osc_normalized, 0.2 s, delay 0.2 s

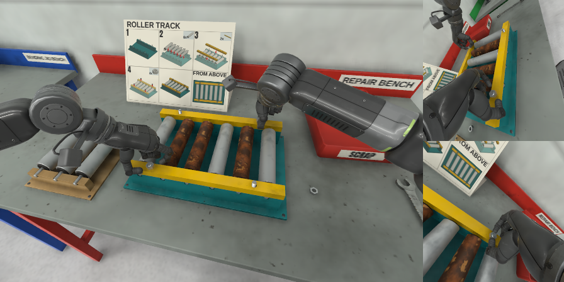R 635 -21 68, 0 0 -100, 100 0 0, 6, tips 18 31 106, 18 59 108, 7 44 65, -10 40 58, -21 41 52. L 420 238 67, 0 0 -100, -52 86 0, 23, tips 24 -23 108, 16 -77 109, 7 -45 63, -10 -42 56, -22 -42 51. Base. Camera 165 20 453, 68 16 -71, 20 -98 -3

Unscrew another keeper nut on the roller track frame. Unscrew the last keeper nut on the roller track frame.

[0.006, -0.001, -0.006, -0.004, 0.002, 0.367, 1.00, 0.000, 0.000, 0.000, 0.000, 0.000, 0.000, 0.000, 0.006, -0.010, -0.006, 0.004, -0.004, 0.000, 0.000, 0.000, -0.002, 0.000, -0.002, -0.002, -0.002, 0.371, 0.83, 0.000, 0.000, 0.000, 0.000, 0.000, 0.000, 0.000, 0.000, 0.000, 0.000, 0.000, 0.000, 0.000, 0.000, 0.000, 0.000, 0.000, 0.000]
